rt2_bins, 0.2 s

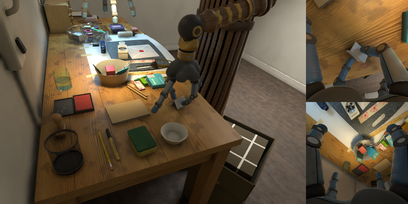R 583 73 277, 0 0 -100, 0 100 0, 195, tips 0 -110 179, 109 0 179, 0 109 179, -109 0 179. L 396 455 30, 0 0 -100, 39 -92 0, 32, tips 0 26 179, 143 0 160, 0 -26 179, -142 0 161. Camera 754 1012 489, -32 -74 -60, -93 36 5

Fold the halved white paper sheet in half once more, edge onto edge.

0 128 128 128 128 128 128 0 128 128 128 128 128 128 128 128 128 128 128 128 129 127 130 128 128 121 223 128 125 126 126 128 130 128 133 126 130 128 130
